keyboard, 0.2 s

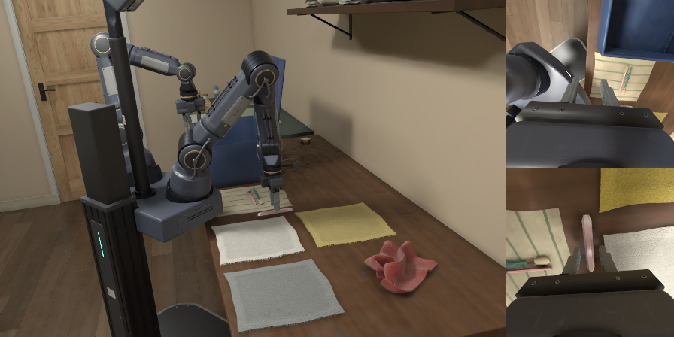R 27 672 1491, 0 100 0, 20 0 -98, 36. L -271 429 1736, 0 100 0, 98 0 20, 40. Base. Camera 711, -3 33 94, 100 8 0

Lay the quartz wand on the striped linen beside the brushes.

R> d1 f15 s1 z10
